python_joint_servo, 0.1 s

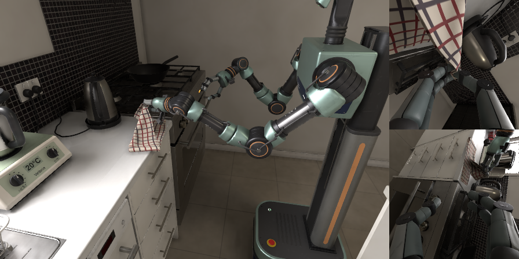R joints 14 11 128 45 -86 -20, 546 -130 1001, 63 59 -51, 37 34 86, 52, tips 0 -35 146, 12 34 147, -12 34 147. L joints 37 -2 84 33 -55 -159, 771 117 1019, 84 -46 -29, 53 59 60, 0, tips 0 6 145, 12 -3 148, -12 -5 148. Torso joints 643. Camera 345 1008 1432, 20 -85 -49, -97 -22 -2
right.servo_j([0.244, 0.199, 2.227, 0.784, -1.495, -0.347])
right.gripper.move(0.052)
right.move_thumb(0.000, -0.035, 0.146)
right.move_index(0.012, 0.034, 0.147)
right.move_middle(-0.012, 0.034, 0.147)
left.servo_j([0.639, -0.031, 1.466, 0.572, -0.954, -2.783])
left.gripper.move(0.000)
left.move_thumb(0.000, 0.006, 0.145)
left.move_index(0.012, -0.003, 0.148)
left.move_middle(-0.012, -0.005, 0.148)
torso.move(0.643)

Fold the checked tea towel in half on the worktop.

left.servo_j([0.634, -0.052, 1.429, 0.577, -0.934, -2.822])
left.move_thumb(0.000, -0.026, 0.124)
left.move_index(0.012, 0.024, 0.131)
left.move_middle(-0.012, 0.022, 0.132)
